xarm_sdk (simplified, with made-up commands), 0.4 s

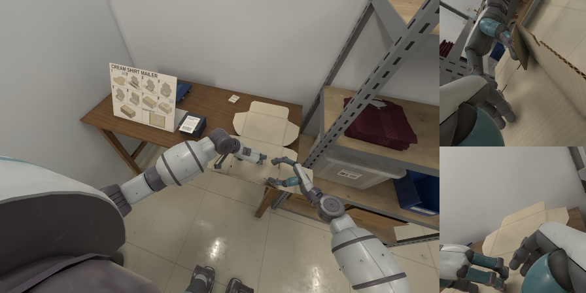R 539 -84 55, 8 89 -45, 98 2 22, 65, tips 22 16 153, 30 102 155, 5 102 154. L 588 40 25, 47 0 -89, -8 100 -4, 71, tips 21 -12 153, 30 -104 154, 6 -103 154. Base. Camera 98 24 757, 56 20 -80, 33 -94 0
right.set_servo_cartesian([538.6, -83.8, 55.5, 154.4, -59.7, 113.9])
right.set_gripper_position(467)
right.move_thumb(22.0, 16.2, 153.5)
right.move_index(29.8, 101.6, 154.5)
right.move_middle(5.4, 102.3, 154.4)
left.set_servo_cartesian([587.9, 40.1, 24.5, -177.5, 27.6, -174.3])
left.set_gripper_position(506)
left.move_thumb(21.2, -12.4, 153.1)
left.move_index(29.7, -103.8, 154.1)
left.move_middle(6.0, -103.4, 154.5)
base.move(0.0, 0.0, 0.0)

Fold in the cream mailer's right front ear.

right.set_servo_cartesian([554.6, -111.5, 60.2, 154.6, -59.8, 113.8])
right.set_gripper_position(482)
right.move_thumb(22.0, 14.2, 153.5)
right.move_index(29.8, 101.8, 154.5)
right.move_middle(5.4, 102.4, 154.4)
left.set_servo_cartesian([586.7, 40.8, 12.6, -176.5, 26.7, -173.6])
left.set_gripper_position(400)
left.move_thumb(32.3, -15.2, 153.1)
left.move_index(30.7, -100.7, 155.0)
left.move_middle(6.1, -104.1, 154.5)
